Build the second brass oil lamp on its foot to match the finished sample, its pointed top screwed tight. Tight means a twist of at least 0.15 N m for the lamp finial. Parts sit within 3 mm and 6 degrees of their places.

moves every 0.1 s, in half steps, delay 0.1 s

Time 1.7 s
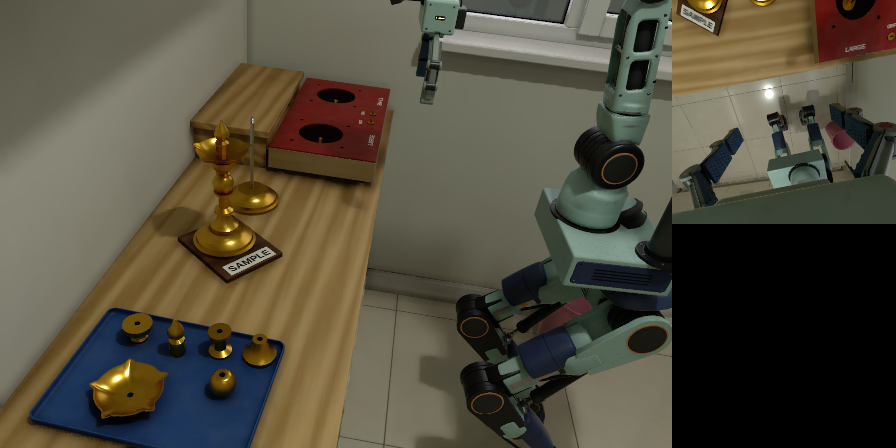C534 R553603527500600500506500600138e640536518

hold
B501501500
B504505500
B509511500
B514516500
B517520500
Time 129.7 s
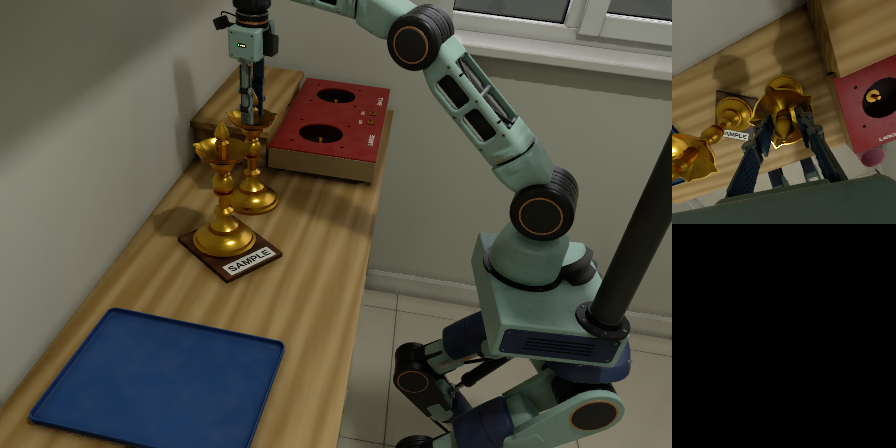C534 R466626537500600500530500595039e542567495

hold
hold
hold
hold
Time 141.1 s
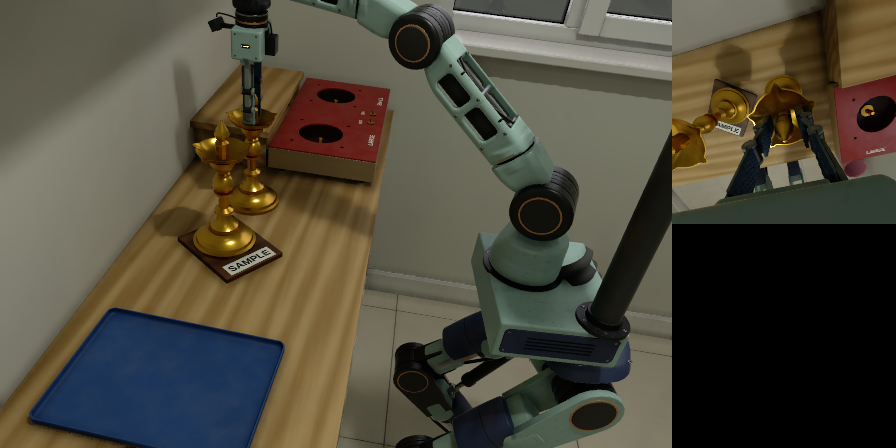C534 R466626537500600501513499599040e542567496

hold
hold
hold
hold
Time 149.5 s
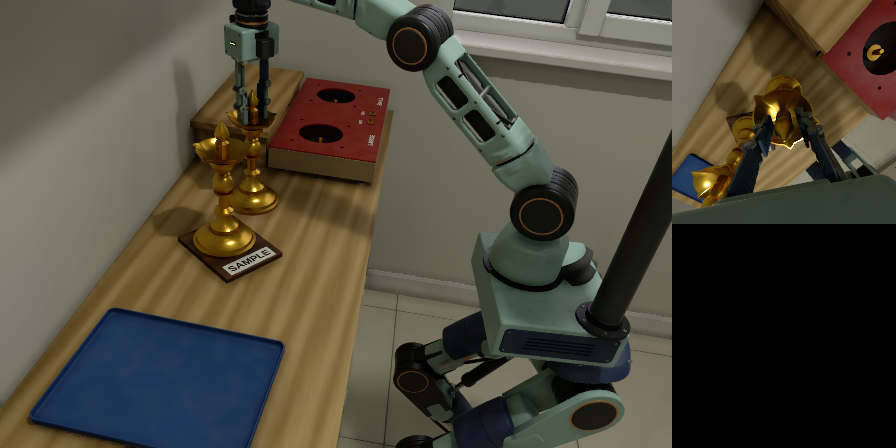C534 R466626537501600500568499573040e541567495

R500500500500440500500
R500500500500440500500
R500500500500454500500
R500500498500478500500
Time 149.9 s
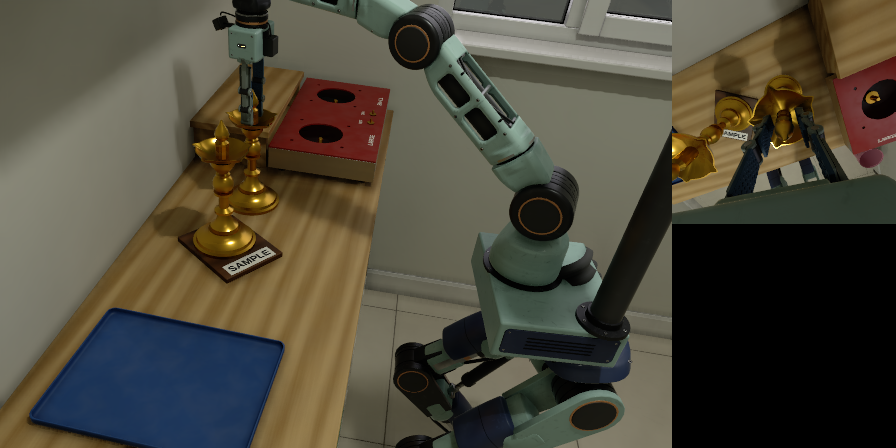C534 R466626537500600501523499597040e542567496

hold
R500500500
hold
hold
hold
hold
R500500500500500500460
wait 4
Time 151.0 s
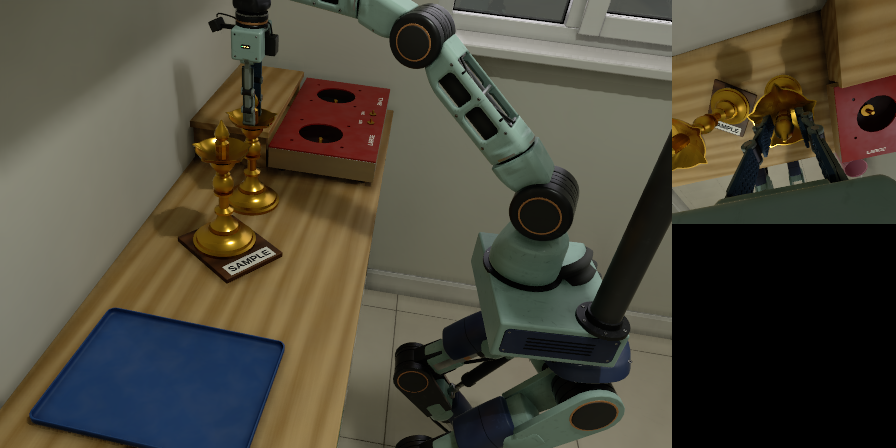C534 R466626537500600501513499599040e542566496

hold
hold
hold
hold
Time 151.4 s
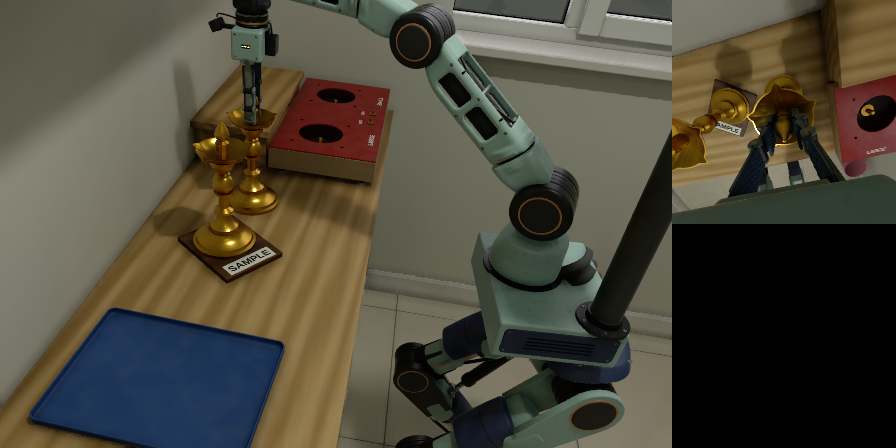C534 R466626537500600501513499599026e542567496

hold
hold
hold
R500500500500500500500
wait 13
R500500500500518500500
R500500500500550500500
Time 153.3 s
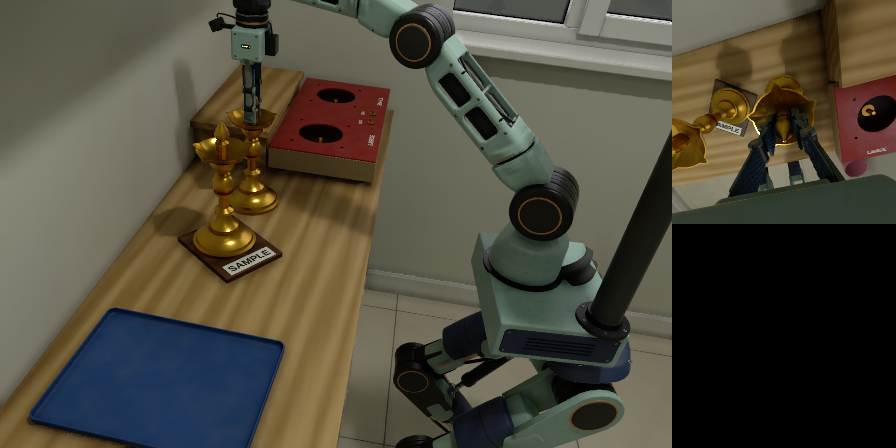C534 R466626537500600500513500599025e542567496

R500500500500572500500
R500500500500578500500
R500500500500578500500
R500500500500576500500
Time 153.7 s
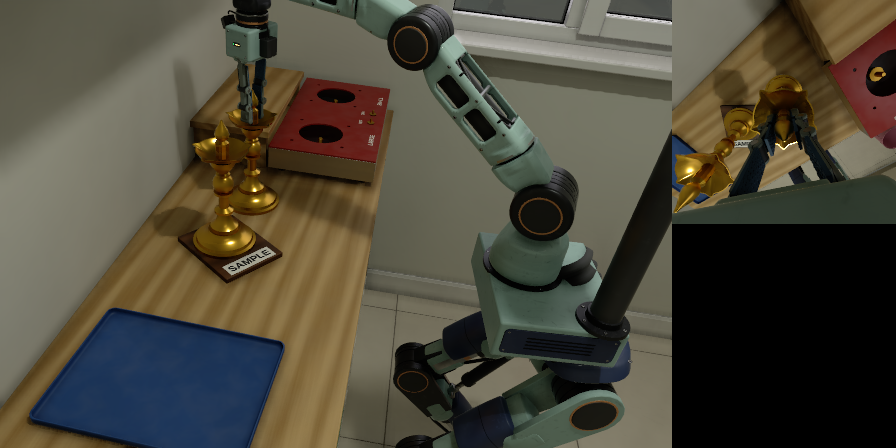C534 R466626537500600500558500582025e542567495

R500500500500578500500
R500500500500578500500
R500500500500578500500
R500500500500578500500
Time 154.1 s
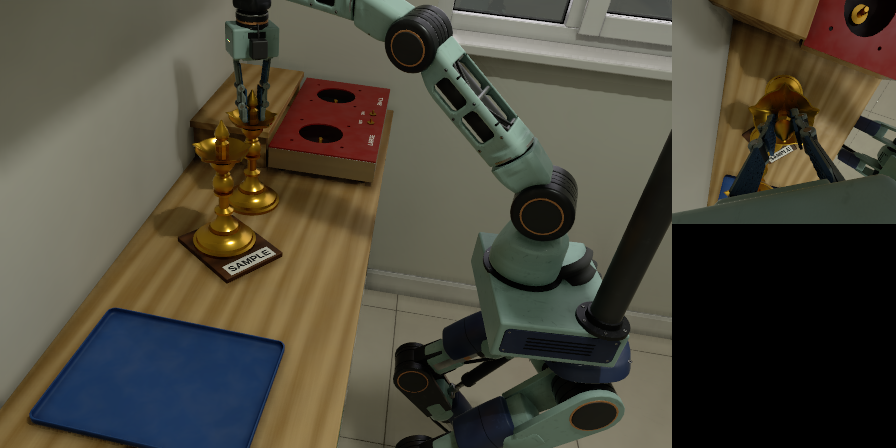C534 R466626537500600500593500536025e541567494

R500500500500578500500
R500500500500576500500
R500500500500576500500
R500500500500578500500
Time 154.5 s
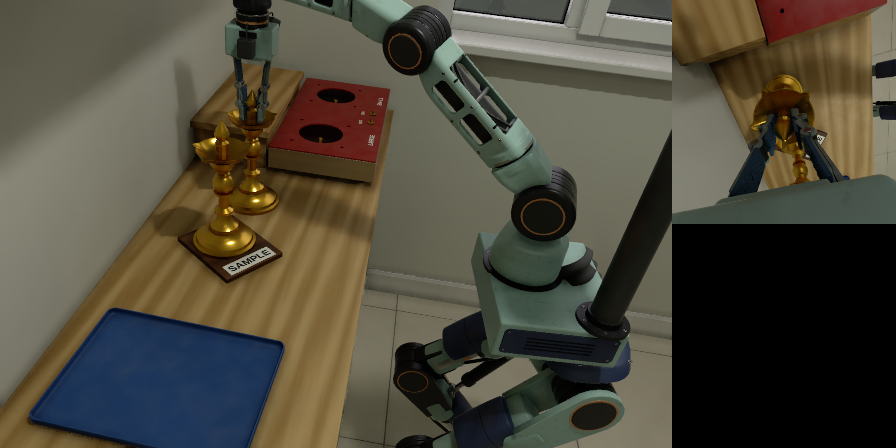C534 R465627537500600500597500477025e540568492

R500500500500578500500
R500500500500578500500
R500500500500578500500
R500500500500578500500
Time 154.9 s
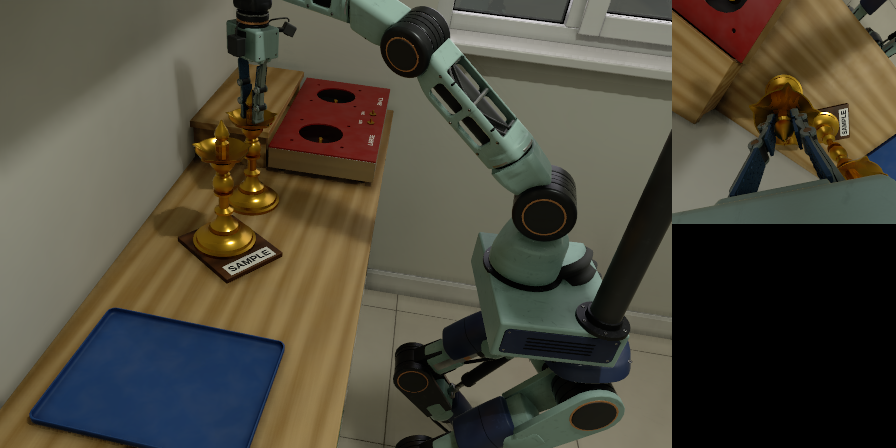C534 R465627537500600500573500431025e539568491

R500500500500578500500
R500500500500578500500
R500500500500578500500
R500500500502560500500
